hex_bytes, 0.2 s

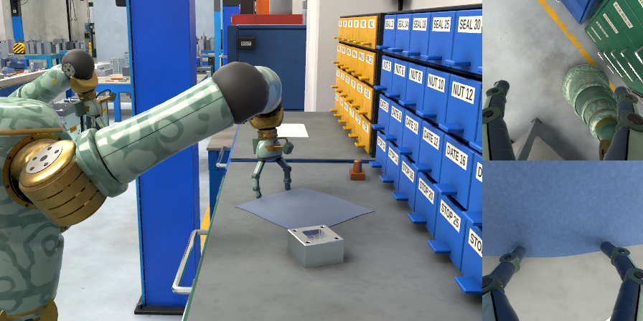R 61 308 966, 11 98 -14, -79 0 -61, 62, tips 0 -36 96, 0 36 97. L -318 252 1164, 15 97 21, 68 5 -73, 83, tips 0 50 96, 0 -49 97. Camera 324, 0 25 97, 100 0 0

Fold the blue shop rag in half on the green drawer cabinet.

7FF800811800800800404800800800800800800800800800800800800000800800800800800800
